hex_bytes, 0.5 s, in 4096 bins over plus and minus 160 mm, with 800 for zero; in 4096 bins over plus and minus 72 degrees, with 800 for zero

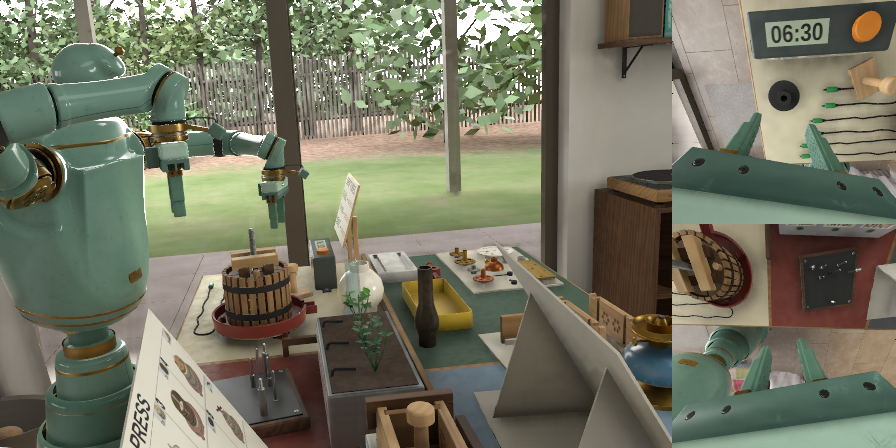R -301 198 1091, -1 100 0, 34 0 -94, 36. L -192 369 1710, -1 100 1, -20 0 -98, 62. Base. Camera 1332, -2 22 98, 100 7 0

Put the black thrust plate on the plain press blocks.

800800800800800800ACC7F37F2BC97FC7FB83C704800800800
